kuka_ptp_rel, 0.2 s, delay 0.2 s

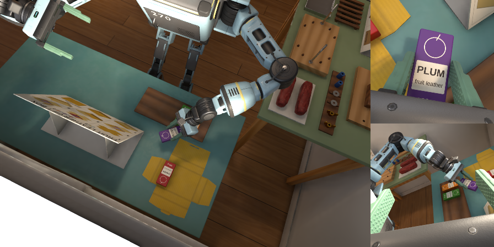R joints 110 34 -33 80 -56 87 -17, 533 -141 491, -6 94 -33, 95 -5 -30, 110. L joints 120 53 -113 107 -102 29 9, 565 181 79, 42 -50 -75, -77 -64 0, 47. Torso joints 397. Base. Camera 904 273 1069, -38 -5 -93, -34 94 9

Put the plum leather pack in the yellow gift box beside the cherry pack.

L: PTP_REL {A1 -1.57, A2 -2.09, A3 2.41, A4 -4.75, A5 -6.75, A6 4.09, A7 12.38}
L: GRIP(38.6)
